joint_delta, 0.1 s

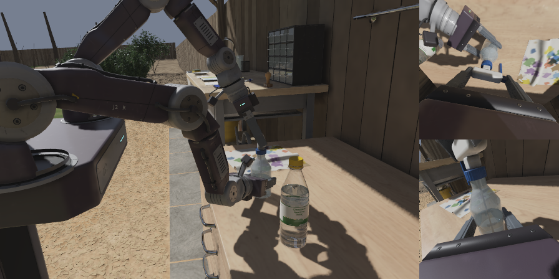R joints -32 94 69 160 59 6, 555 208 50, 63 73 -26, 76 -65 0, 64. L joints 6 38 105 29 14 -44, 549 211 190, 42 -8 -90, 18 98 0, 89. Torso joints 555. Camera 290 -627 452, 11 95 -29, 99 -13 -5

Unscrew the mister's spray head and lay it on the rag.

R499499500502497499490 L480494512370474708490
